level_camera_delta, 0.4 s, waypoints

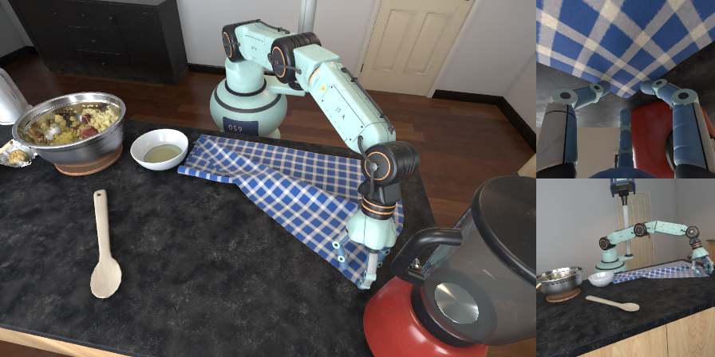R 215 548 255, -5 93 -37, 79 -19 -58, 48, tips 0 -32 147, 28 16 147, -28 16 146. Camera 570, 2 72 69, 100 -3 0

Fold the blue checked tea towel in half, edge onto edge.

R500504500500500500501t500500500i500500500m500500500
